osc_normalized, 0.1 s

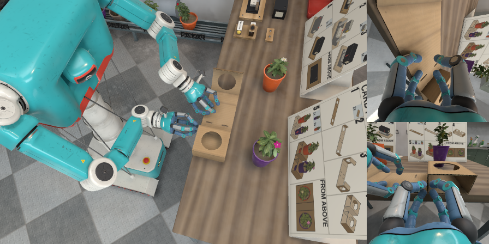R 504 -52 26, 100 0 0, 0 -73 -68, 13, tips 0 -13 123, 14 0 123, 0 13 123, -13 0 123. L 552 45 27, 75 -17 -64, 60 59 54, 37, tips 0 25 123, 25 0 124, 0 -25 123, -25 0 123. Base. Camera 647 -459 883, -19 43 -88, 96 26 -8

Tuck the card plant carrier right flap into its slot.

[-0.007, -0.002, 0.004, 0.001, 0.014, 0.000, 0.73, 0.000, -0.027, 0.000, 0.029, 0.000, -0.002, 0.000, 0.029, -0.002, -0.029, 0.000, 0.002, 0.002, 0.001, 0.004, 0.000, 0.000, 0.000, 0.38, 0.000, -0.009, 0.003, -0.014, 0.000, -0.003, 0.000, 0.010, 0.000, 0.000, 0.000, 0.000, 0.000, 0.000, 0.000]
